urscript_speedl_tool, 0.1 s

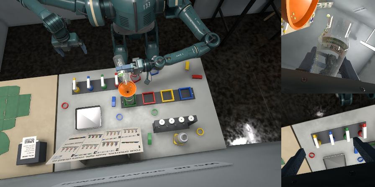R -361 735 498, 0 100 0, 99 0 13, 110. L -121 737 393, -98 -3 -20, 8 -97 -22, 49. Base. Camera 1021, -1 94 34, 100 1 0

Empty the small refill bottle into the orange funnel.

speedl(in_tool([0.000, 0.000, 0.000, 0.00, 0.00, 0.00]), a=5) # right
rq_move(0) # right
speedl(in_tool([-0.024, -0.019, 0.006, 0.05, -0.02, 0.53]), a=5) # left
rq_move(162) # left
set_base([0.000, 0.000, 0.00])
